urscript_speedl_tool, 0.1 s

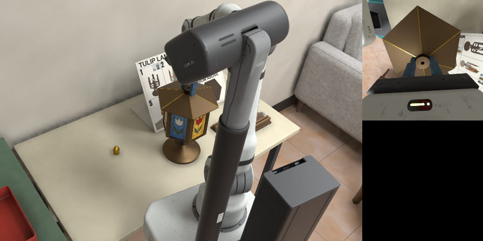R 87 776 1022, 0 100 0, -62 0 79, 34. Base. Camera 1826, 5 67 74, 100 -8 0

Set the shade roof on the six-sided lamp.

speedl(in_tool([-0.006, -0.004, 0.012, 0.00, 0.00, 0.00]), a=5)
rq_move(255)
set_base([0.000, 0.000, 0.00])
